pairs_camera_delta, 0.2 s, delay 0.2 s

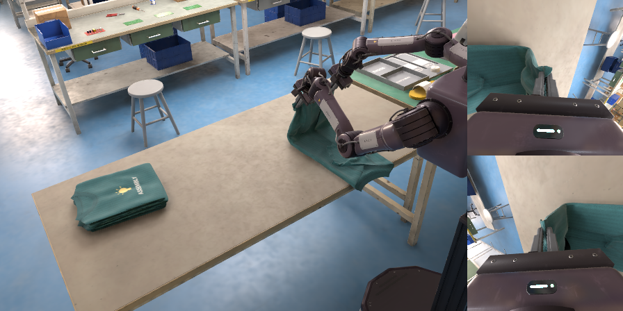R 459 -314 1975, -23 44 87, 50 82 -29, 7. L 287 -231 1886, -23 44 87, -50 -82 29, 4. Base. Camera 1147, -8 -81 -58

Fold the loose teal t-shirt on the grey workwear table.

R: position x=+37 y=-3 z=-80 rotation rx=-0.2 ry=+0.1 rz=-0.1 grip=-1 | L: position x=+35 y=-5 z=-77 rotation rx=-0.3 ry=+0.2 rz=-0.2 grip=-2 | base forward=+0 left=+0 turn_left=+0.0
